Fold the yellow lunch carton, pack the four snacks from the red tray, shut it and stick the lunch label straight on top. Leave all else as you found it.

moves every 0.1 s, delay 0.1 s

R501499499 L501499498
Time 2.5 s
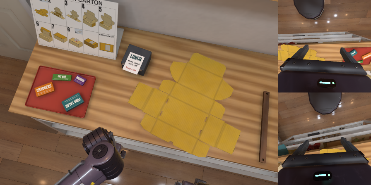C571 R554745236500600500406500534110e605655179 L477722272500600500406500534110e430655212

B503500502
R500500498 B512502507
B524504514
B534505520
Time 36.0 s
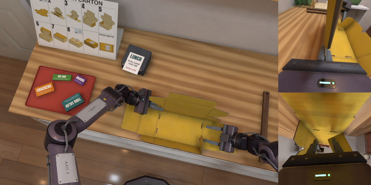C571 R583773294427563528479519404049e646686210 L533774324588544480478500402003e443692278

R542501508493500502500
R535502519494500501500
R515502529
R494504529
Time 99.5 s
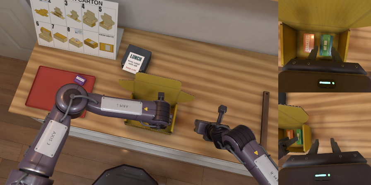C571 R572752302494592540598513483040e614672213 L526764315507595531597500477045e454673302

L450480510499502500500
L446491510499502500521e449488506
L444497509500502500500
L444499507500503500507
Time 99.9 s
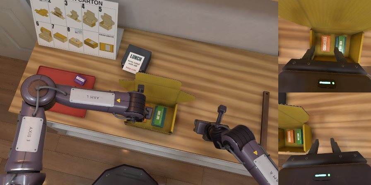C571 R571752302495592540598513483040e614672213 L504757320508595530596500474066e432666306

L443499507500503500500
L441499509500502501506
L442500512500503501500
L445501516500504500500
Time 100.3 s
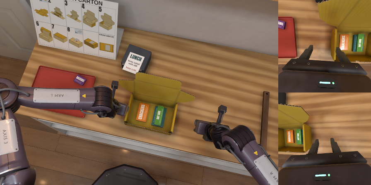C571 R572752302495592540598513483040e614672213 L476757325509595530595500469080e400664300

L448501521500505500500e455496476
L452500527500506500500e464494477
L453499532500506500500
L453499534500507500505
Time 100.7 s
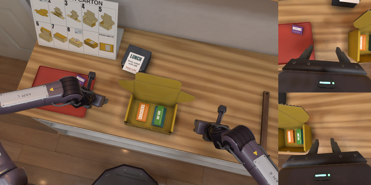C571 R571752302495592540598513483040e614671213 L454757336512595529592500461080e382662289

L454500534500507500500
L456502534500506500500
L458508533500505500500
L463513530501503500497
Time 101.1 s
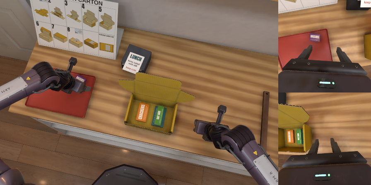C571 R571752302495592540598513483040e614672213 L434759352515595527588500452085e376663283

L477509518
L493502505500501500500
L500498499500500500507
hold
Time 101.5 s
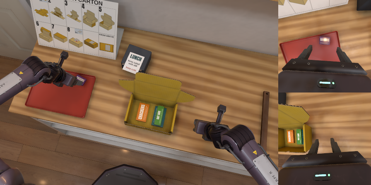C571 R571752302495592540598513483040e614672213 L428762357515595527587500451081e376664283

hold
hold
hold
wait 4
L501499498
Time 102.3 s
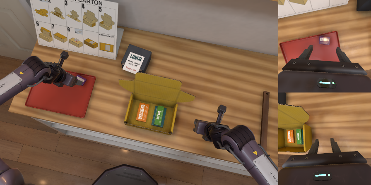C571 R571752302495592540598513483040e614672213 L428761357515595527587500451082e376664283

hold
hold
hold
L501515503
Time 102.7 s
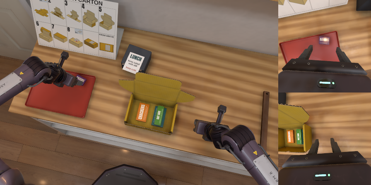C571 R571752302495592540598513483040e614672213 L429761357515595527587500451082e376664283

L503530508
L505534509e520511518
L506530508
L503525503
